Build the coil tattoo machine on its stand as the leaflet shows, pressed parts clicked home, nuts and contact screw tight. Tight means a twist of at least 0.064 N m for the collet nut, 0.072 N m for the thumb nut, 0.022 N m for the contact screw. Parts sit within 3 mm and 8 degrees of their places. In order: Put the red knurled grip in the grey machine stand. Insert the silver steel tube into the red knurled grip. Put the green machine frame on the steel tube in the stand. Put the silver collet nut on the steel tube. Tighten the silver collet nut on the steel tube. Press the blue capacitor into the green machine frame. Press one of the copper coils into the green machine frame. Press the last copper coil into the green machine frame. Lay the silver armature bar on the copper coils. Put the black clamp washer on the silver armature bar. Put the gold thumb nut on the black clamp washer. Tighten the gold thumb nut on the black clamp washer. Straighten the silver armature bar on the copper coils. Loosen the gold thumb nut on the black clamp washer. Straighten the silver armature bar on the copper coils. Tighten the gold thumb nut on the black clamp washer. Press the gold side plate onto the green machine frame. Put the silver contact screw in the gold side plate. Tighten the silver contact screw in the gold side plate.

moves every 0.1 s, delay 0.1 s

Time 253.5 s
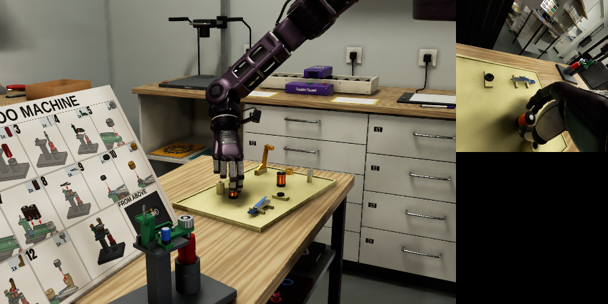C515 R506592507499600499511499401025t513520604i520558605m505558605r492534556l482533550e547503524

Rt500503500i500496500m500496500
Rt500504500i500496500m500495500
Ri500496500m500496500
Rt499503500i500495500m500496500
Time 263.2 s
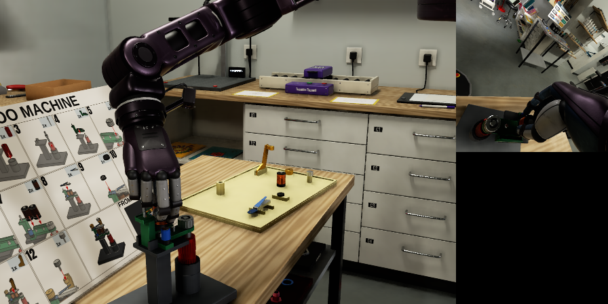C515 R481565399497600505537505407014t516518606i520546604m504543592r491536548l482535543e509501466

hold
hold
R500520510
R499516510503500495500
R499512509503500494500e500501495
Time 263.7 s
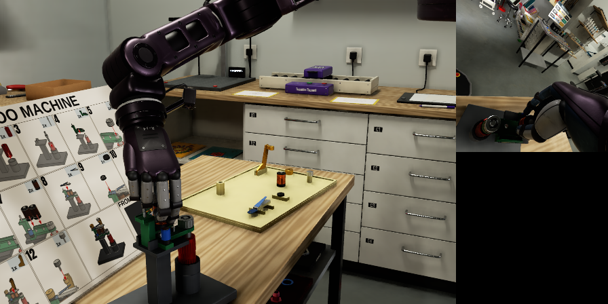C515 R480565399499600505537505407014t516518605i520546604m504543593r491536548l482535543e509500466

R499514508503501495500
R500517508
R500519508
R500521508
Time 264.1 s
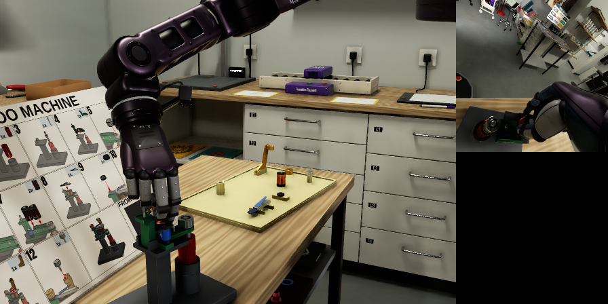C515 R480564399501600505537504407014t516519606i520546604m504544594r491536548l482535543e508499465

R500523508
R500523509
R499523509
hold
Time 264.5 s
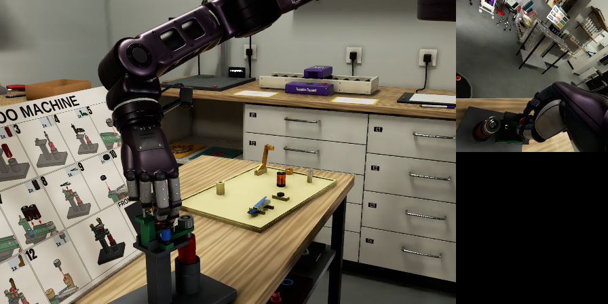C515 R481565399501600505537504407014t516518606i520546604m504543592r491536548l482535543e509500464

hold
hold
R499520510
R499518510
R498514510502500496500
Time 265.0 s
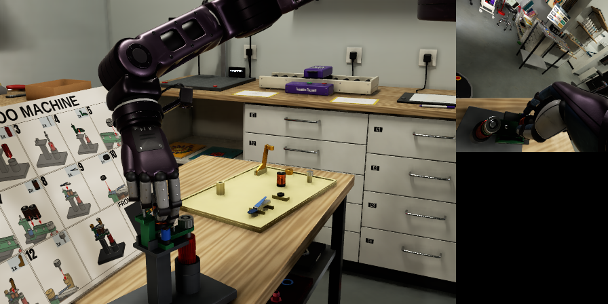C515 R481565399501600505537504407014t516518606i520546604m504543592r491536548l482535543e508500465

R498510510501500496500
R498512509
R499515508
R499519507
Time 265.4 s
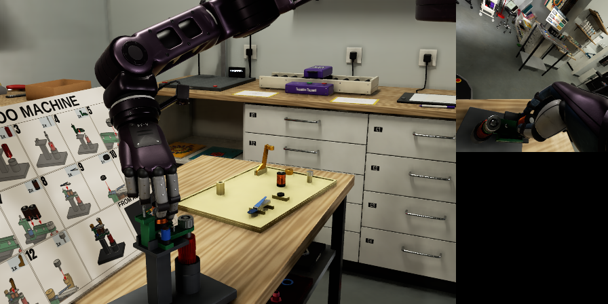C515 R480564400503600504537502407013t516520605i520546604m504545596r491536548l482535543e508500465

R499521508
R499522508
R499522508
hold
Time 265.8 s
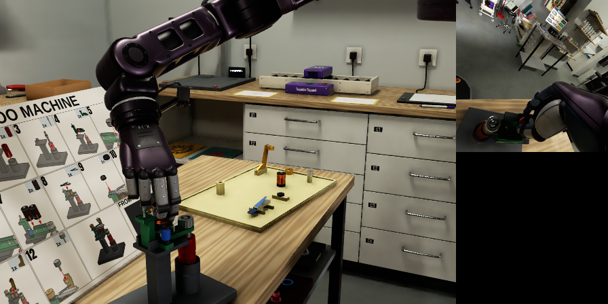C515 R480565400503600503537502407013t516519606i520546604m504544594r491536548l482535543e509500464

hold
R498521509
hold
hold
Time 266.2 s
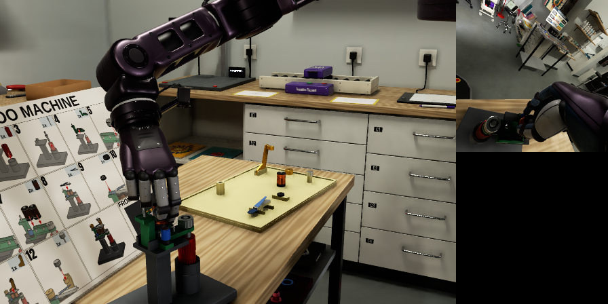C515 R480565399502600503537502407013t516519606i520546604m504543593r491536548l482535543e509500464

R497517508
R496514506
hold
hold
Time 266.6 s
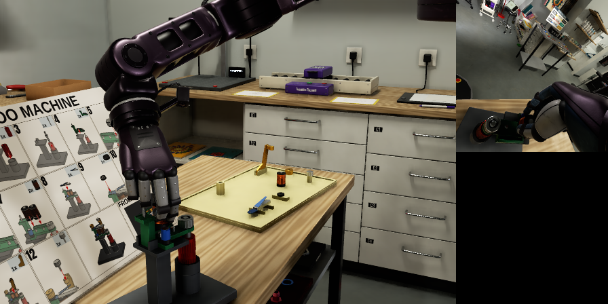C515 R480564400503600504537502407014t516519606i520546604m504544594r491536548l482535543e509500464

R497516506
R496518506
R496521506
R496523506
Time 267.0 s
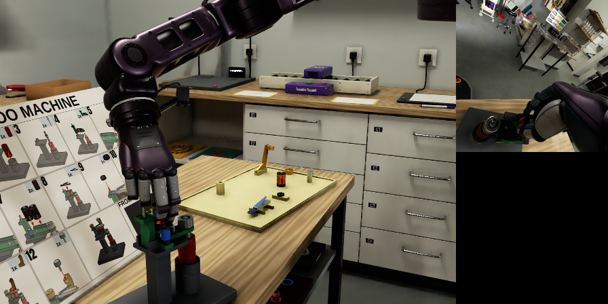C515 R480565399503600503537502407014t516518606i520546604m504543593r491536548l482535543e509500463

R496524507
R496524507
hold
hold
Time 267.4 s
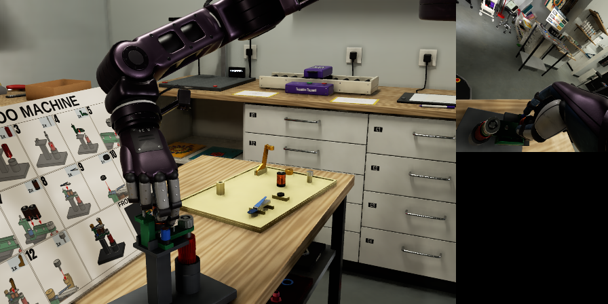C515 R481565399502600503537502407014t516517606i520546604m504541590r491536548l482535543e509501462

hold
R497518506502500498500
R498513504
R500510502501501499500
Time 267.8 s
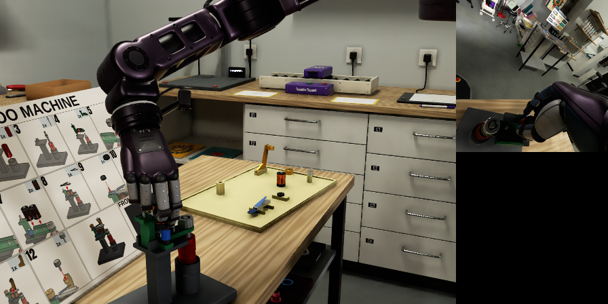C515 R481565399502600503538502408014t516517606i520546604m504541591r491536548l482535543e509501463

R501507501
R502505500501500499500
R502504499501500499500
R502503499
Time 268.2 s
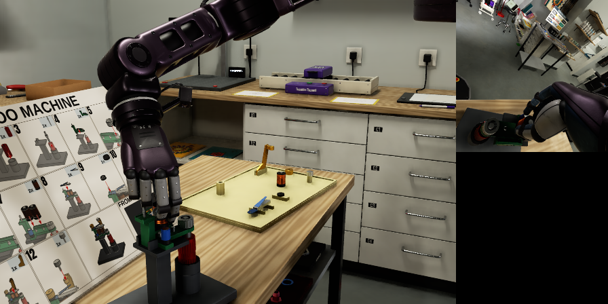C515 R481564399501600503537502407014t517517606i520546604m504541596r491536548l482535543e509500465

R502501500
R502499500
R502498499
R502496498t497512497m501503503e498495500
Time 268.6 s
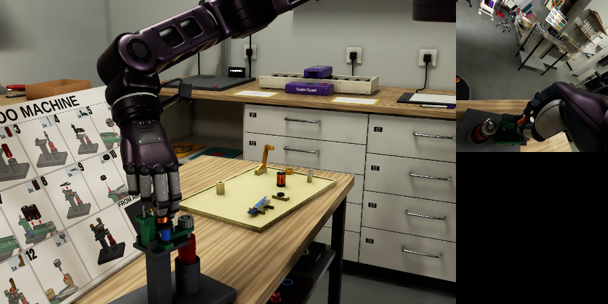C515 R481563399502600503537502407013t515522605i520548604m505549604r491536548l482535543e508500466

R501492498t500509498i500501500m500495498e497493501
R501490499e497493502
R502491499
R502494499
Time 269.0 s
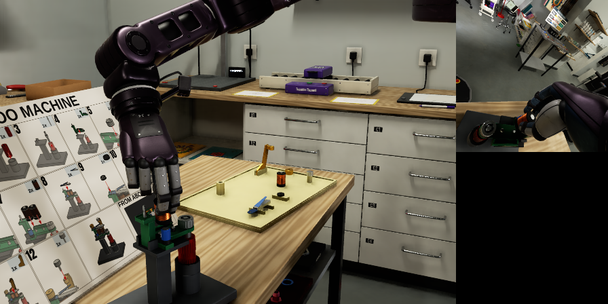C515 R481560399502600504537502407013t515524605i520549605m505549604r491536548l482535543e507497467

hold
hold
hold
R501497500
R502494502m500496498
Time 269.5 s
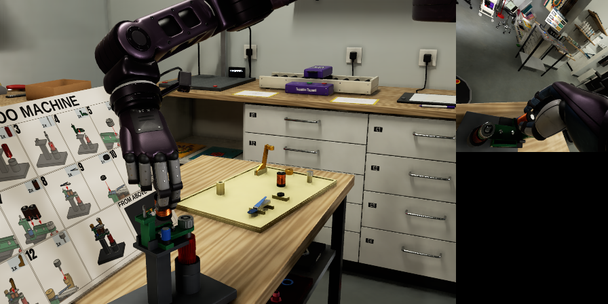C515 R481559399502600504537502407013t515524605i520550605m505549604r491536548l482535543e507497467

R504491507499500500500
R506490512499501500500
R506494514499501500500
R505500513
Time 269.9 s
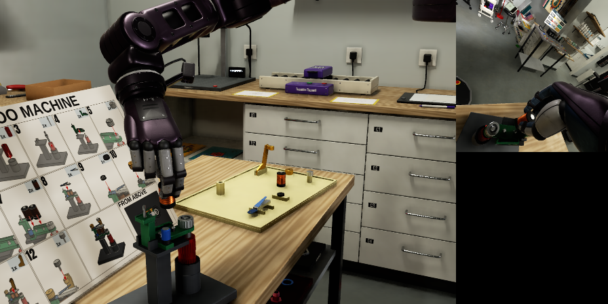C515 R482555403502600502536501407013t515524605i520550605m505550604r491536548l482535543e507496474

R504505508
R503506504
R502505500
hold
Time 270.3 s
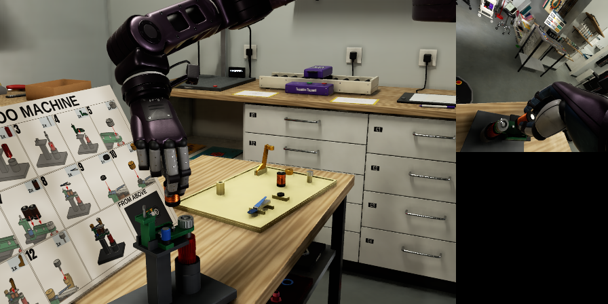C515 R483558406502600502536501407013t515524605i520550605m505550604r491536548l482535543e508497476

hold
hold
R502499499500501500500
hold
R502501499500500499500
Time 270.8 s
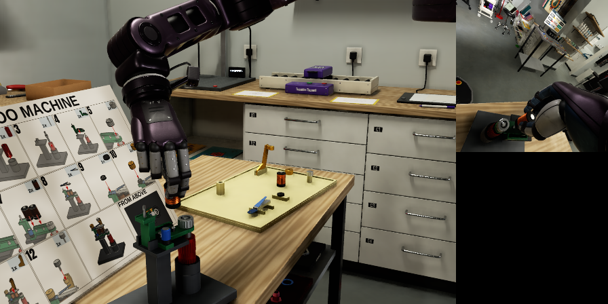C515 R483558405503600502536501407013t515524605i520550605m505550604r491536548l482535543e508497476

R501504499
R501507499
R500509499
R501511499
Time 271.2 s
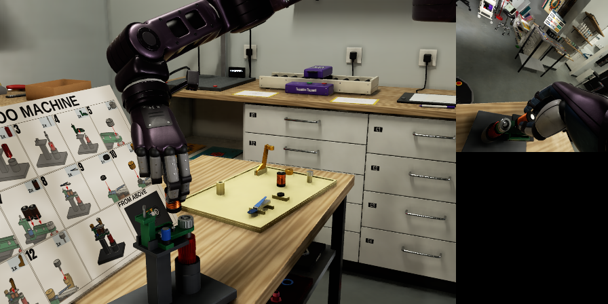C515 R483560405504600502536501407013t515524605i520550605m505550604r491536548l482535543e509498475

R501511500
R502511500
R501509500
R501507500
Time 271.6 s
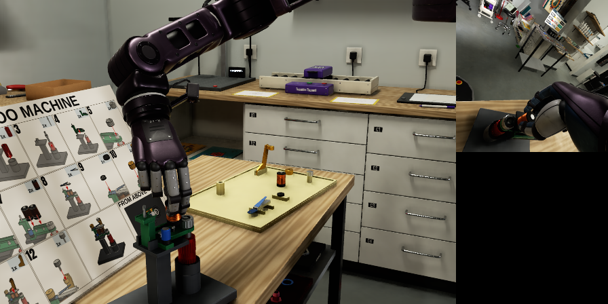C515 R483565406504600502536500407013t515524605i520550605m505550604r491536548l482535543e510501474

R501506500
R502506499
R502506498
R501506499
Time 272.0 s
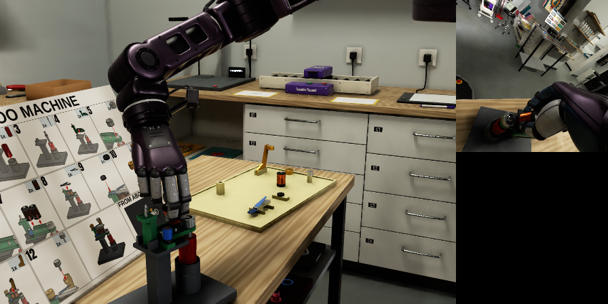C515 R483566406504600502536500407012t515525605i520550605m505550604r491536548l482535543e510502473

R501506499
hold
hold
hold
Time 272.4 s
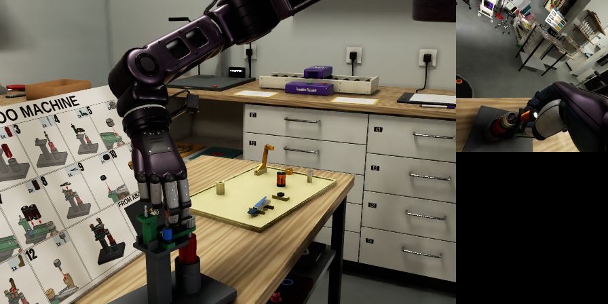C515 R483568406504600502536501407013t515525605i520550605m505549603r491536548l482535543e510503472

hold
hold
hold
hold
R502499499
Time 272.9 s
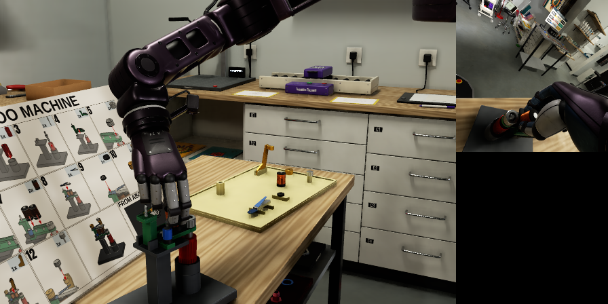C515 R483568406504600502536501407013t515525605i520550605m505549603r491536548l482535543e510503472

hold
hold
R502497499
R502496499
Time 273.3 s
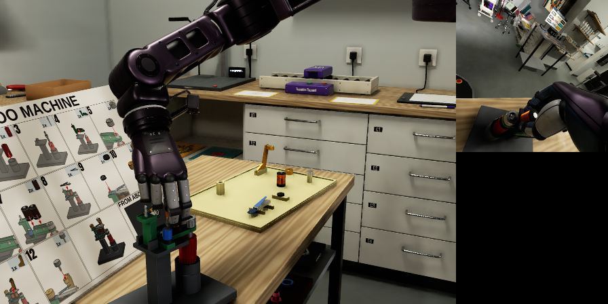C515 R483568406504600502536501407013t515524605i520550605m505549603r491536548l482535543e510503473

R501497499500500501500
R501499498500500502500
R501501499500500502500
R501503499
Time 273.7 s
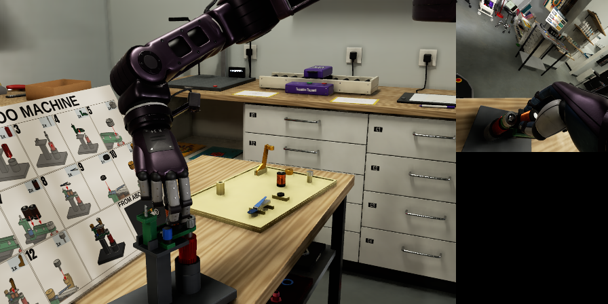C515 R483567405502600502536501407013t515525605i520550605m505549604r491536548l482535543e510502473

R501505499
R501505499
R501504499
R501504498
